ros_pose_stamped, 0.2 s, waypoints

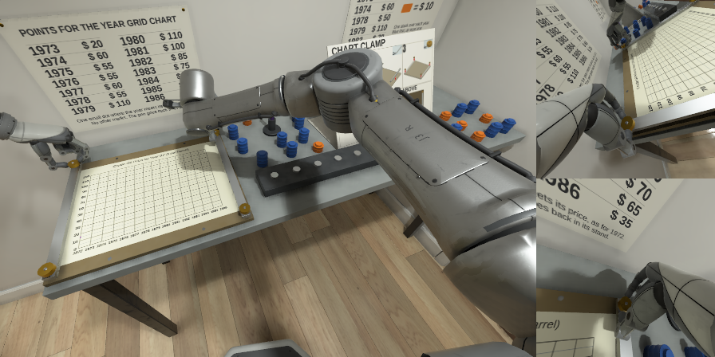R 776 89 807, -1 0 -100, 98 -21 -1, 17, tips 16 27 122, 18 71 123, 7 49 68, -11 46 61. L 678 490 808, 0 0 -100, -52 86 0, 12, tips 17 -32 120, 18 -72 123, 7 -48 68, -11 -46 61. Base. Camera 136 -6 1274, 67 -8 -74, -12 -99 0
right_pose: {position: {x: 0.7758, y: 0.0892, z: 0.8073}, orientation: {x: -0.778, y: -0.628, z: 0.004, w: 0.002}}
right_gripper: {position: 0.0172}
right_thumb: {thumb_x: 0.0158, thumb_y: 0.0266, thumb_z: 0.1217}
right_index: {index_x: 0.0185, index_y: 0.0711, index_z: 0.1225}
right_middle: {middle_x: 0.0071, middle_y: 0.0490, middle_z: 0.0683}
right_ring: {ring_x: -0.0107, ring_y: 0.0461, ring_z: 0.0606}
left_pose: {position: {x: 0.6781, y: 0.4899, z: 0.8077}, orientation: {x: 0.269, y: -0.963, z: 0.002, w: 0.002}}
left_gripper: {position: 0.0117}
left_thumb: {thumb_x: 0.0168, thumb_y: -0.0321, thumb_z: 0.1204}
left_index: {index_x: 0.0177, index_y: -0.0718, index_z: 0.1230}
left_middle: {middle_x: 0.0072, middle_y: -0.0480, middle_z: 0.0680}
left_ring: {ring_x: -0.0107, ring_y: -0.0458, ring_z: 0.0607}
base: {forward: 0.0000, left: 0.0000, turn_left: 0.000}

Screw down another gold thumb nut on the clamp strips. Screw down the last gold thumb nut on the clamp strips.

right_pose: {position: {x: 0.7755, y: 0.0893, z: 0.8076}, orientation: {x: -0.778, y: -0.628, z: 0.003, w: 0.002}}
right_gripper: {position: 0.0227}
right_thumb: {thumb_x: 0.0153, thumb_y: 0.0246, thumb_z: 0.1223}
right_index: {index_x: 0.0169, index_y: 0.0766, index_z: 0.1229}
right_middle: {middle_x: 0.0071, middle_y: 0.0484, middle_z: 0.0746}
right_ring: {ring_x: -0.0107, ring_y: 0.0449, ring_z: 0.0669}
left_pose: {position: {x: 0.6774, y: 0.4903, z: 0.8080}, orientation: {x: 0.269, y: -0.963, z: 0.001, w: 0.002}}
left_gripper: {position: 0.0210}
left_thumb: {thumb_x: 0.0155, thumb_y: -0.0253, thumb_z: 0.1212}
left_index: {index_x: 0.0173, index_y: -0.0764, index_z: 0.1229}
left_middle: {middle_x: 0.0072, middle_y: -0.0465, middle_z: 0.0768}
left_ring: {ring_x: -0.0107, ring_y: -0.0432, ring_z: 0.0680}
base: {forward: 0.0001, left: 0.0000, turn_left: 0.000}
